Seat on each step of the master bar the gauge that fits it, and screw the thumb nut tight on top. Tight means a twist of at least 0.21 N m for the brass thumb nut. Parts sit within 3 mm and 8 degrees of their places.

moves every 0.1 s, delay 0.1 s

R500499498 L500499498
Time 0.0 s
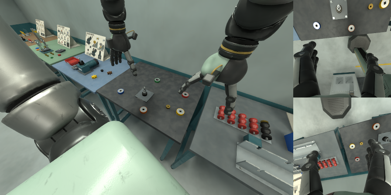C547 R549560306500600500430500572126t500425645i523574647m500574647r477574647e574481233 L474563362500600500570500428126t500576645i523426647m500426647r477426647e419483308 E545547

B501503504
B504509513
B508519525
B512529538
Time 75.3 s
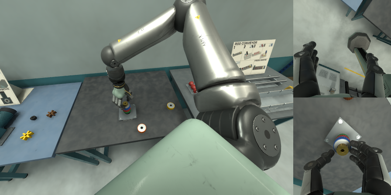C550 R466622344500600500455500411040t500470645i523528646m500528647r477527647e532514348 L367562228500600500582500558126t500576645i523426647m500426647r477426647e411482165 E464550

R500500495500443500500e498502500
R501499495500442500500e497496498
R502499496500442500500e499498499
R503500496500441500500e500501500
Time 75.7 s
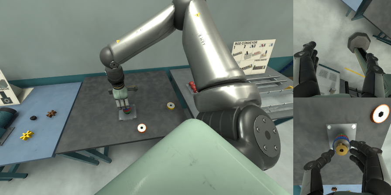C550 R466622343500600500540500408040t500470645i523528646m500528647r477527647e532513347 L367562228500600500582500558126t500576645i523426647m500426647r477426647e411482165 E464550

R504499496499443500500e500498499
R504499497500443500500e502501501
R504499497500442500500
R505500498500443500500e503501501
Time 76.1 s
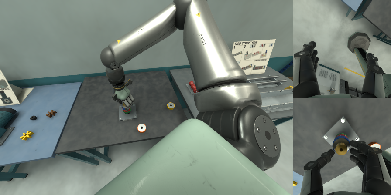C550 R467622341501600500596500472040t500470645i523528646m500528647r477527647e532513347 L367562228500600500582500558126t500576645i523426647m500426647r477426647e411482165 E464550

R506499500500442500500e504502502
R506499501500442500500
R505499501500443500500e504502502
R505500501500442500500
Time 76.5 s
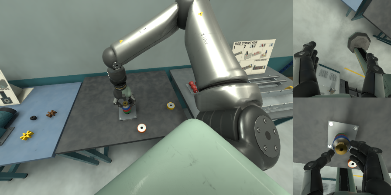C550 R469622341500600500583499556040t500470645i523528646m500528647r477527647e534514348 L367562228500600500582500558126t500576645i523426647m500426647r477426647e411482165 E464550

R504500502499442500500
R503499503499442500500t500501500i500499500m500498500r500498500
R502499504500442500500t500505500i500495500m500495500r500495500
R502499503500445500500t500508500i500492500m500491500r500491500e496490494
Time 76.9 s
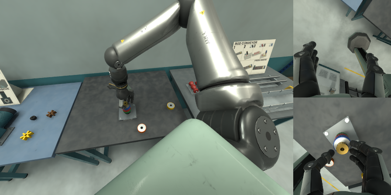C550 R470622343501600500509500600038t500471645i523527646m500526647r477526647e534511347 L367562228500600500582500558126t500576645i523426647m500426647r477426647e411482165 E464550

R502499502500464500500t500511500i500489500m500489500r500490500e497492495
R501500501500485500500t500509500i500494500m500495500r500495500
Rt500504500i500499500m500501499r500495500
R501499498500504501500t500499500i500499500m500498499r500499500
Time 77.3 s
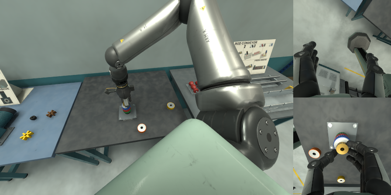C550 R470622344501600500476500597024t500480645i523521647m500521647r477518647e534509345 L367562228500600500582500558126t500576645i523426647m500426647r477426647e411482165 E464550

R501499497500524501500t500509496i500494498m500492497r500494498
R501500496500544500500t500519492i500487496m500485496r500490496
R500500495500553500500t500524489i500486495m500483495r500488495e503519511
R500499496500554500500t500525488i500485495m500482494r500490496e503519510
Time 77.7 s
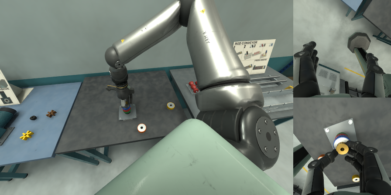C550 R470622342500600500520500598021t500482644i523519646m500520646r477511644e535511347 L367562228500600500582500558126t500576645i523426647m500426647r477426647e411482165 E464550

R499499497500554500500t500523489r500495498
R498499498500554500500t500521490i500486496m500483495r500499500
R498499499500554500500t500520491i500487496m500485495
R498499500500554500500t500519491i500488496r500502501
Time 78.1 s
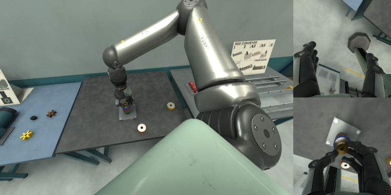C550 R469622341500600500590500544020t500482644i523519646m500520647r477505642e536519351 L367562228500600500582500558126t500576645i523426647m500426647r477426647e411482165 E464550

R499500500500554500500t500518492m500486495e497505501
R499500501501555500500t500517493i500489496r500502501e496500500
R500499502501554500500m500487496e497503501
R500500502500553500500t500517493e499508503
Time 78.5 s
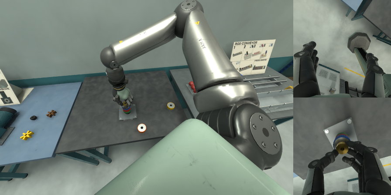C550 R467622341500600500593500464020t500482644i523519646m500520647r477506643e535521351 L367562228500600500582500558126t500576645i523426647m500426647r477426647e411482165 E464550

R501500503500555500500r500501500e500510503
R502500503500554500500t500517493i500490497m500488496e500509503
R503500503500554500500e499506502
R503500503500554500500i500491497e499503501
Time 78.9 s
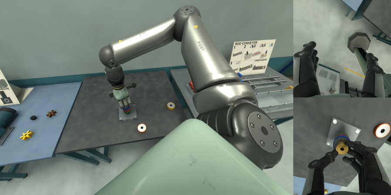C550 R466622343500600500537500407020t500481644i523519646m500520647r477507643e535524352 L367562228500600500582500558126t500576645i523426647m500426647r477426647e411482164 E464550

R504500503500554499500e499498499
R505500503500554499500e500496499
R506500502500553500500e502501501
R507500501500554500500e503504502
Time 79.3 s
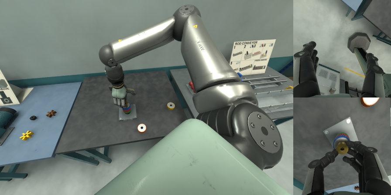C550 R466622345500600500458500409020t500481644i523519646m500520647r477507643e535524352 L367562228500600500582500558126t500576645i523426647m500426647r477426647e411482164 E464550

R507500500500554500500e502499500
R507500500500551500500e502499500
R507500499499542500500e502503501
R506500498499532500500
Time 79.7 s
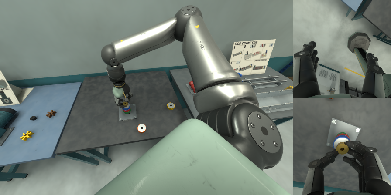C550 R467622346500600501410500456021t500482644i523519646m500520647r477507643e536524352 L367562228500600500582500558126t500576645i523426647m500426647r477426647e411482164 E464550

R505499497500527499500e500501500
R504499497500526499500e497494498
R504500497500526500500e499494498
R504500496500525500500t500515494i500489497
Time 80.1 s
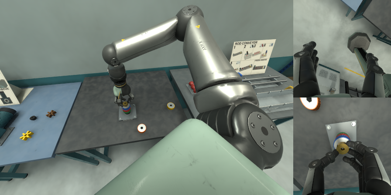C550 R468622346500600501400500501020t500483644i523520646m500521647r477507643e537523352 L367562228500600500582500558126t500576645i523426647m500426647r477426647e411482164 E464550

R503499496500525500500
R503499497500525500500
R502500498500516500500m500484495
hold
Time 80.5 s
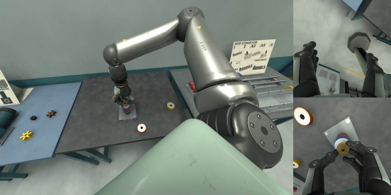C550 R469622345500600501405500533022t500483644i523519646m500522647r477507643e538525353 L367562228500600500582500558126t500576645i523426647m500426647r477426647e411482165 E464550

hold
R502500498500513500500t500514494i500491497r500501501
R503500498500524500500
R502500498499518500500
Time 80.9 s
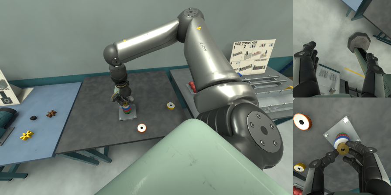C550 R470622345500600501413500549021t500483644i523520647m500521647r477508644e539526353 L367562228500600500582500558126t500576645i523426647m500426647r477426647e411482165 E464550

Rt500513494m500487496
hold
hold
R501499497500513500500e498498499
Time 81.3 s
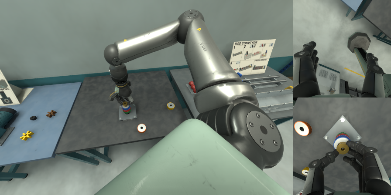C550 R470622345500600500416500554020t500483644i523520647m500521647r477508644e539526353 L367562228500600500582500558126t500576645i523426647m500426647r477426647e411482164 E464550

R502499497500523500500
R502499497500516500500
R501499497500506500500
Ri500488496
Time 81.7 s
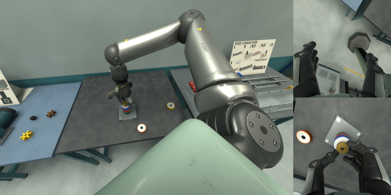C550 R470622345500600500430500571018t500483643i523520647m500519647r477508644e539526353 L367562228500600500582500558126t500576645i523426647m500426647r477426647e411482164 E464550

hold
Rt500510496i500490497m500491498
R500499497500499500500t500503499i500497499m500497499
R500499497500498500500t500499500i500501500m500501500
Rr500501500
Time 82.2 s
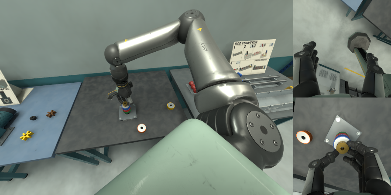C550 R470622345500600501430500571020t500483644i523522647m500520647r477508644e539526353 L367562228500600500582500558126t500576645i523426647m500426647r477426647e411482164 E464550

R499499497499498500500t500499500r500502500
Rt500499500i500501500m500500499
R500497498500500500500t500497500i500502500m500502500r500504501
R501489498t500492500i500507499m500506499r500511501e499488496
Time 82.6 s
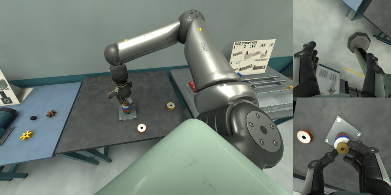C550 R470622345500600500429500570024t500481644i523523647m500522647r477510644e539526353 L367562228500600500582500558126t500576645i523426647m500426647r477426647e411482165 E464550

R502479498t500486500i500509499m500510499r500517502e501478493
R507471500t500485501i500511500m500512499r500519502e507477493
R513468502t500486501i500511500m500512500r500518501e514475491
R524468506t500487501i500511501m500511501r500516501e526475489
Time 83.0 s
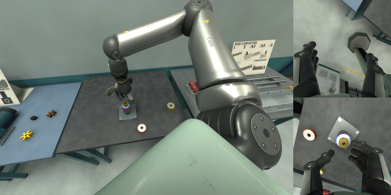C550 R473611345500600500429500570050t500467645i523534647m500534646r477529646e543516350 L367562228500600500582500558126t500576645i523426647m500426647r477426647e411482165 E464550

R534469508t500488500i500511500m500509500r500514500e536480489
R540471509t500492500i500507500e540480487
R541474508i500503500m500503500r500505500e539485487
R532480506e530493491
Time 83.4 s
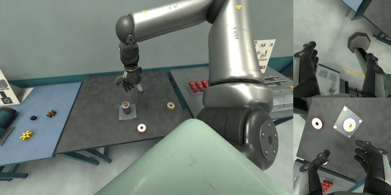C550 R488598348500600500429499570068t500457645i523543647m500543646r477542646e560508344 L367562228500600500582500558126t500576645i523426647m500426647r477426647e411482165 E464550

R521487504e518498495
R510494502
hold
hold
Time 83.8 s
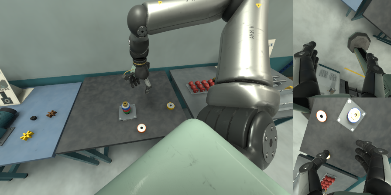C550 R494595350500600500429500570069t500456645i523543647m500543647r477543646e566508342 L367562228500600500582500558126t500576645i523426647m500426647r477426647e410482165 E464550

hold
hold
hold
hold
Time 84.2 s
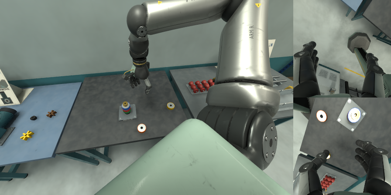C550 R494595349500600500429500570069t500456645i523543647m500543647r477543646e566508343 L367562228500600500582500558126t500576645i523426647m500426647r477426647e410482165 E464550

hold
hold
hold
hold
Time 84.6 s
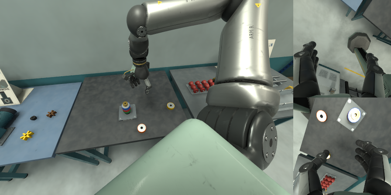C550 R494595349500600500429500570069t500456645i523543647m500543647r477543646e566508343 L367562228500600500582500558126t500576645i523426647m500426647r477426647e410482165 E464550

hold
hold
hold
hold
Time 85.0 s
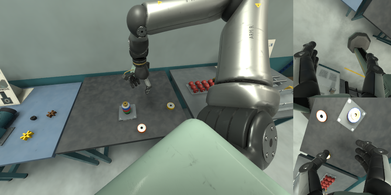C550 R494595349500600500429500570069t500456645i523543647m500543647r477543646e566508343 L367562228500600500582500558126t500576645i523426647m500426647r477426647e410482165 E464550

done
